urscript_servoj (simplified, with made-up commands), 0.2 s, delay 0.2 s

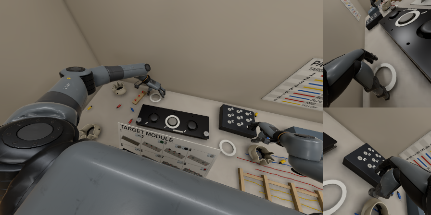R joints 38 104 -90 118 -2 -17 102, 451 -399 106, 0 1 -100, 100 2 0, 52, tips 17 12 124, 27 81 124, 6 81 125, -13 40 67. L joints 56 51 -74 66 122 -49 -75, 610 219 40, 0 -2 -100, -19 98 -2, 96, tips 17 13 122, 29 -106 123, 6 -107 124, -13 -40 66. Torso joints 744. Base. Head 17 57. Camera 117 20 685, 52 16 -84, 29 -96 0
right: servoj([0.6613, 1.8122, -1.5728, 2.0594, -0.0417, -0.2898, 1.7774])
right: rq_move(117)
right: set_thumb([0.017, 0.012, 0.124])
right: set_index([0.027, 0.081, 0.124])
right: set_middle([0.006, 0.081, 0.125])
right: set_ring([-0.013, 0.040, 0.067])
left: servoj([0.9856, 0.8855, -1.2987, 1.1448, 2.1362, -0.8623, -1.3065])
left: rq_move(0)
left: set_thumb([0.017, 0.013, 0.122])
left: set_index([0.029, -0.106, 0.123])
left: set_middle([0.006, -0.107, 0.124])
left: set_ring([-0.013, -0.040, 0.066])
set_torso([0.744])
set_base([0.000, 0.000, 0.0000])
set_head([0.2994, 1.0004])

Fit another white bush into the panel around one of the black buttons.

right: servoj([0.6668, 1.8179, -1.5751, 2.0658, -0.0307, -0.2903, 1.7678])
right: rq_move(118)
right: set_thumb([0.017, 0.013, 0.124])
right: set_ring([-0.013, 0.040, 0.068])
left: servoj([0.9938, 0.8736, -1.3308, 1.1156, 2.1741, -0.8518, -1.3411])
left: set_ring([-0.013, -0.040, 0.067])
set_torso([0.741])
set_base([0.000, 0.000, 0.0003])
